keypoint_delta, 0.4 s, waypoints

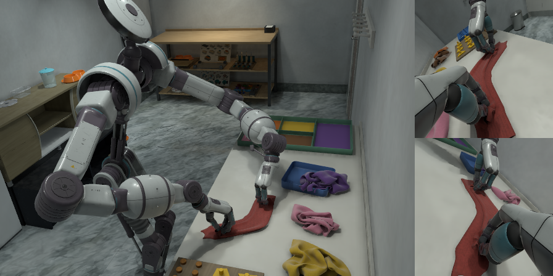R -24 997 1169, 0 100 0, 97 0 25, 0, tips 23 55 150, 29 73 154, 6 67 151. L 170 997 1341, 0 100 0, 37 0 93, 0, tips 20 -57 150, 29 -70 155, 6 -66 153. Base. Camera 1024, -3 45 89, 100 7 0

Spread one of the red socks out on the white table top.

R494500499490500498512500503t499487503i501501501m500506503 L503500505502500505498500495t502512503i501500499m500496502
